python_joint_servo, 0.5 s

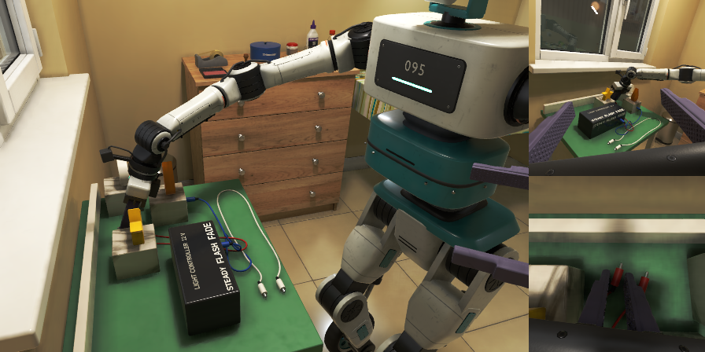R joints 69 32 -80 54 -116 59 46, 684 -306 757, 38 -4 -92, -31 -95 -9, 21. L joints -13 30 55 126 -57 87 -24, 335 292 1081, 53 -85 -7, -79 -51 34, 128. Torso joints 330. Base. Camera 769 523 1366, -43 -75 -50, -87 49 2
right.servo_j([1.203, 0.556, -1.393, 0.947, -2.028, 1.034, 0.803])
right.gripper.move(0.021)
left.servo_j([-0.234, 0.519, 0.957, 2.198, -0.999, 1.521, -0.427])
left.gripper.move(0.128)
torso.move(0.330)
base.move(0.000, 0.000, 0.000)

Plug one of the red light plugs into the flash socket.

right.servo_j([1.201, 0.557, -1.394, 0.948, -2.027, 1.033, 0.803])
right.gripper.move(0.000)
